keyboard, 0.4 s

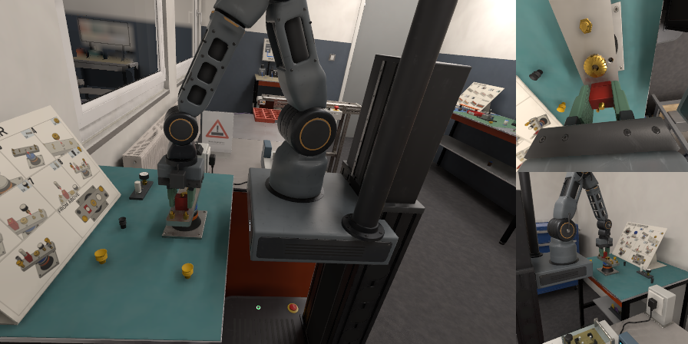R -147 372 570, -1 100 0, 100 1 2, 31. Base. Camera 480, 4 44 90, 99 -10 0

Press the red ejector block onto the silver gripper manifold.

> z15
